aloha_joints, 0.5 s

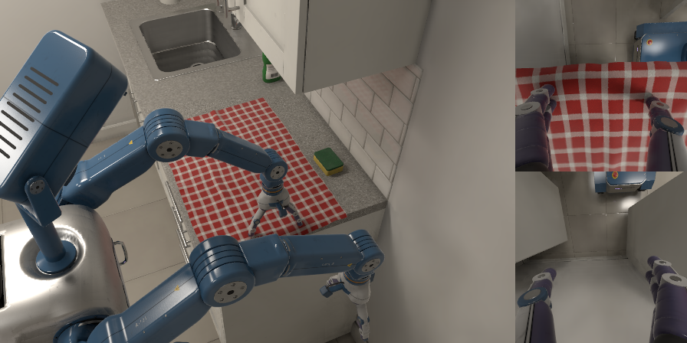R joints 131 0 65 0 -64 -90, 659 -225 1015, 0 0 -100, 0 100 0, 126, tips 0 -75 146, 12 74 147, -12 74 147. L joints 128 -9 78 16 -49 -8, 623 134 927, 0 -12 -99, -100 8 -1, 126, tips 0 75 146, 12 -74 147, -12 -74 147. Torso joints 717. Camera 253 -686 2095, 25 65 -72, 93 -38 -2
[2.239, -0.153, 1.368, 0.280, -0.848, -0.140, 1.00, 0.000, 0.075, 0.146, 0.012, -0.074, 0.147, -0.012, -0.074, 0.147, 2.279, -0.001, 1.137, 0.000, -1.126, -1.570, 1.00, 0.000, -0.075, 0.146, 0.012, 0.074, 0.147, -0.012, 0.074, 0.147, 0.717]

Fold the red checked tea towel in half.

[2.256, -0.186, 1.290, 0.172, -0.985, -0.253, 1.00, 0.000, 0.074, 0.145, 0.012, -0.074, 0.147, -0.012, -0.074, 0.147, 2.276, -0.001, 1.132, 0.000, -1.128, -1.570, 1.00, 0.000, -0.075, 0.146, 0.012, 0.074, 0.147, -0.012, 0.074, 0.147, 0.717]
